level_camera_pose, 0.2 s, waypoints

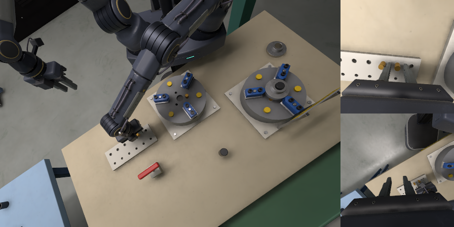R -483 471 274, 1 100 0, 99 -1 13, 32. L -302 726 129, 0 100 0, 83 0 55, 34. Base. Camera 763, -18 94 29, 98 19 0
R379618318501600500599499513032 L425681282500600500583500555034 B500500500

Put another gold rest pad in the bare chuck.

L425681282499600500583500555000
